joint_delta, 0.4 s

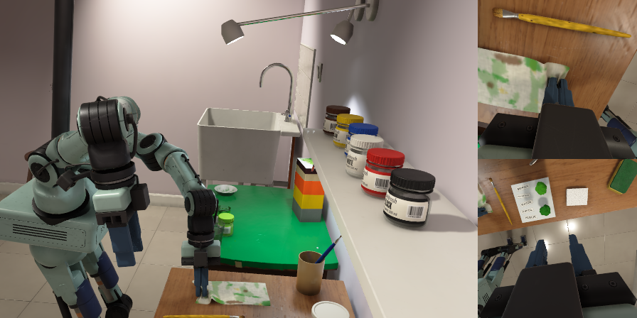R joints 19 44 -93 50 -116 -97 101, 303 -636 285, 18 0 -98, 0 -100 0, 39. L joints -38 93 35 31 -54 66 -23, 397 -325 16, 7 -17 -98, -99 -10 -5, 5. Torso joints 333. Camera 490 -1308 668, -2 96 -29, 100 4 6

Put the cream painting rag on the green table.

R499500500501500500500500 L548401494682468397572495
